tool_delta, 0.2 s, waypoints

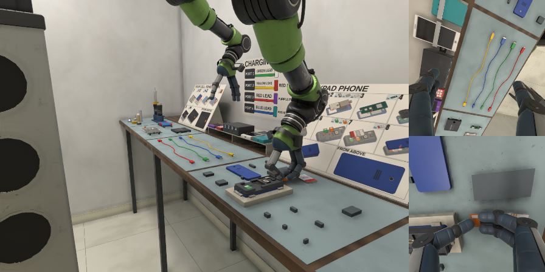R 218 272 659, -4 100 -3, 89 5 45, 6, tips 0 -12 129, 12 10 130, -12 10 131. L 83 62 1046, -7 99 -7, -73 -10 -67, 126, tips 0 75 145, 12 -74 147, -12 -74 147. Base. Camera 280, 0 21 98, 100 2 0

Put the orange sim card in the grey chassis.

R498491465500501500495t500503498i500498500m500497499 L500501500501500500500 B500500500
